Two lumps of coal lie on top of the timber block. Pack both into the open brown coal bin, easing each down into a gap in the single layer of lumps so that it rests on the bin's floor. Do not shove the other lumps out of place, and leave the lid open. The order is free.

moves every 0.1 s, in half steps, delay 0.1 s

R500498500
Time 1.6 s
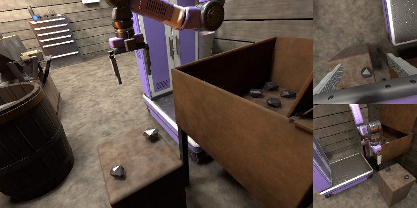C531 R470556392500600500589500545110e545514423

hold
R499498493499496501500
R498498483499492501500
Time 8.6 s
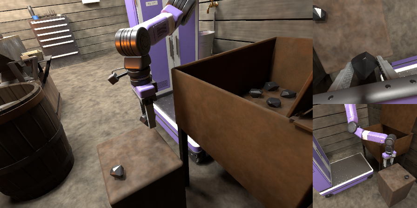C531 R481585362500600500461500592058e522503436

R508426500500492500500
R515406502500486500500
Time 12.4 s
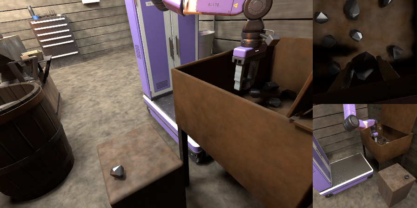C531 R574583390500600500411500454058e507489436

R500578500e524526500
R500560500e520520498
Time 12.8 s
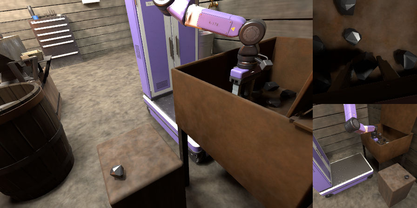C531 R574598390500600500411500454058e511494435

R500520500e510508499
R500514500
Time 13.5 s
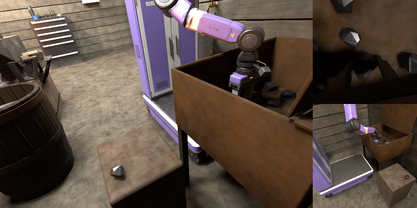C531 R574601390501600500411500454058e512495435

hold
hold
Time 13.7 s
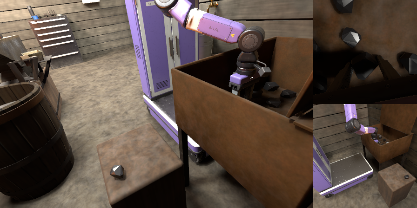C531 R574602390500600501411500454074e513495435

hold
R500486503
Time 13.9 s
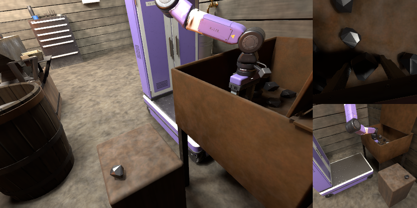C531 R574602390500600501411500454074e513495435

R501466501
R499444499e481484506
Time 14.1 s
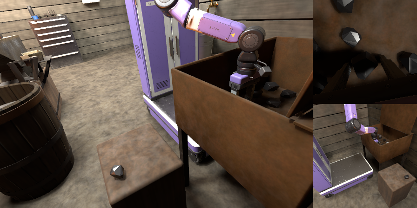C531 R575599390500600501411500454074e512494435

R497426497e478478509
R491414492500504500500e474472507
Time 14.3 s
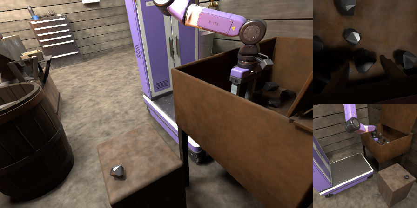C531 R574591390500600500411500454074e509492436

R478408482500510500500e470468505
R466406474500516500505e471468507
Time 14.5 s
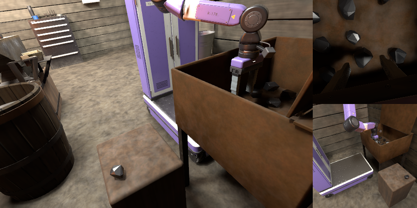C531 R572580388500600500410500457074e506488436

R455410468500520500500e472466511
R447414464500524500500e475466511
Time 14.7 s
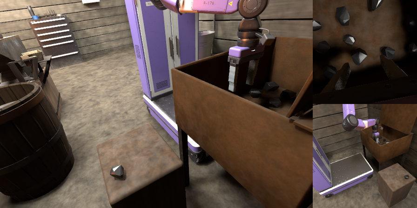C531 R567570384500600500407500464079e503484438

R441418464501526501497e475468511
R436422464500528500500e479470513
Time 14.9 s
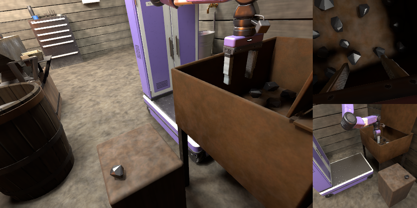C531 R561561380500600500404500473076e500481439

R431426462500530500500e479470516
R429430459497530500500e481470514
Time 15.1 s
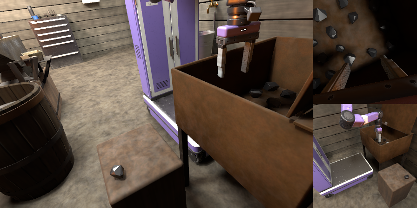C531 R553553376500600500401500485076e498477441

R426434459493530501500e483472520
R425438457490532501500e486476523
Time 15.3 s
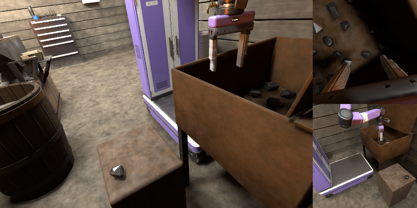C531 R545546372500600497400500496076e496474443

R419444454487532501505e487476522
R415454453487532501503e492484518
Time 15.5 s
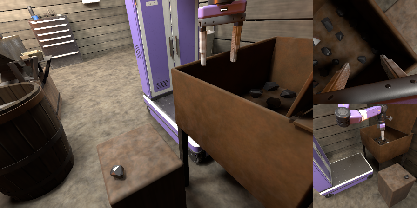C531 R536540366500600492400500509076e494472446

R411464451489532502500e495490512
R408478451488534505500
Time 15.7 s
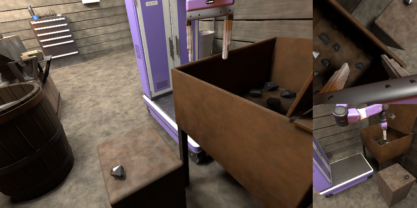C531 R526536361498599488402501521079e494470447

R405490451488534505500
R405504451488532505500
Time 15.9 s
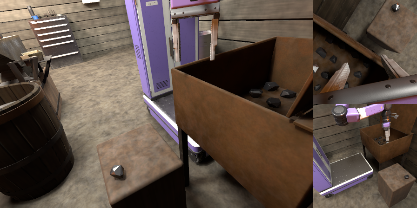C531 R516535355495599485406500534079e494470447

R408516451487532506500
R409526452488532508500
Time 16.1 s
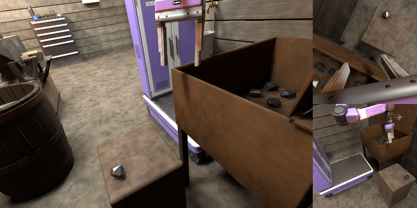C531 R505536350491598481411500545079e494471446

R411538454490532506505
R415546455490530506503
